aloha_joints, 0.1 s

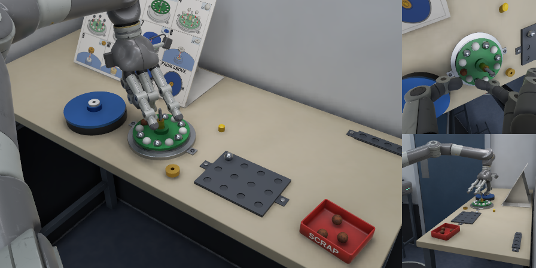R joints -62 71 -65 62 17 102 90, 624 333 68, -9 -22 -97, -38 -90 23, 24, tips 0 -25 158, 30 123 159, 0 22 160, -30 125 157. Torso joints 755. Camera -36 -309 701, 64 46 -61, 58 -81 0
[-1.083, 1.242, -1.134, 1.088, 0.304, 1.787, 1.563, 0.16, 0.000, -0.025, 0.158, 0.030, 0.123, 0.159, 0.000, 0.022, 0.160, -0.030, 0.125, 0.157, 0.755]

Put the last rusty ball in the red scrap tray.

[-1.068, 1.262, -1.132, 1.074, 0.334, 1.785, 1.607, 0.16, 0.000, -0.025, 0.158, 0.030, 0.125, 0.157, 0.000, 0.023, 0.160, -0.030, 0.125, 0.156, 0.755]
